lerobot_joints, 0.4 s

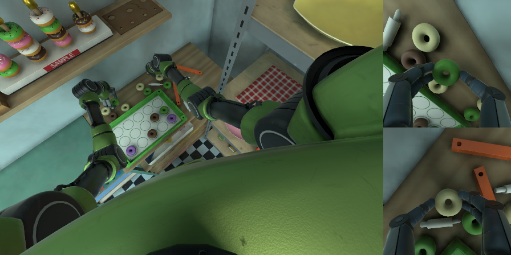R joints -13 36 47 28 -46 107, 754 -63 37, 32 -15 -94, -42 -91 0, 44, tips 0 -30 145, 12 28 146, -12 33 147. L joints 6 22 73 22 -62 145, 666 241 51, -1 0 -100, 91 -43 -1, 46, tips 0 31 145, 12 -32 147, -12 -32 146. Torso joints 690. Base. Camera 86 -19 848, 30 -12 -94, -37 -93 0
{"right_j1.pos": -12.6, "right_j2.pos": 35.5, "right_j3.pos": 47.2, "right_j4.pos": 28.2, "right_j5.pos": -46.0, "right_j6.pos": 107.0, "right_grip.pos": 35, "right_thumb_x.pos": 0.0, "right_thumb_y.pos": -30.2, "right_thumb_z.pos": 144.8, "right_index_x.pos": 11.5, "right_index_y.pos": 28.4, "right_index_z.pos": 146.0, "right_middle_x.pos": -11.5, "right_middle_y.pos": 33.2, "right_middle_z.pos": 146.6, "left_j1.pos": 5.5, "left_j2.pos": 22.5, "left_j3.pos": 73.3, "left_j4.pos": 21.8, "left_j5.pos": -62.2, "left_j6.pos": 145.0, "left_grip.pos": 37, "left_thumb_x.pos": 0.0, "left_thumb_y.pos": 31.3, "left_thumb_z.pos": 144.9, "left_index_x.pos": 11.5, "left_index_y.pos": -31.7, "left_index_z.pos": 146.5, "left_middle_x.pos": -11.5, "left_middle_y.pos": -32.1, "left_middle_z.pos": 146.4, "t1.pos": 690.4, "forward.pos": 0.0, "left.pos": 0.0, "turn_left.pos": 0.0}

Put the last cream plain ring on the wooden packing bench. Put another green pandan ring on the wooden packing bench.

{"right_j1.pos": -12.6, "right_j2.pos": 36.8, "right_j3.pos": 42.2, "right_j4.pos": 30.2, "right_j5.pos": -42.6, "right_j6.pos": 104.2, "right_grip.pos": 23, "right_thumb_x.pos": 0.0, "right_thumb_y.pos": -22.9, "right_thumb_z.pos": 143.2, "right_index_x.pos": 11.5, "right_index_y.pos": 23.7, "right_index_z.pos": 145.1, "right_middle_x.pos": -11.5, "right_middle_y.pos": 24.4, "right_middle_z.pos": 145.2, "left_j1.pos": 5.7, "left_j2.pos": 24.1, "left_j3.pos": 65.2, "left_j4.pos": 23.4, "left_j5.pos": -55.8, "left_j6.pos": 141.8, "left_grip.pos": 25, "left_thumb_x.pos": 0.0, "left_thumb_y.pos": 23.6, "left_thumb_z.pos": 143.5, "left_index_x.pos": 11.5, "left_index_y.pos": -25.3, "left_index_z.pos": 145.5, "left_middle_x.pos": -11.5, "left_middle_y.pos": -25.0, "left_middle_z.pos": 145.4, "t1.pos": 690.5, "forward.pos": 0.1, "left.pos": -0.2, "turn_left.pos": 0.0}
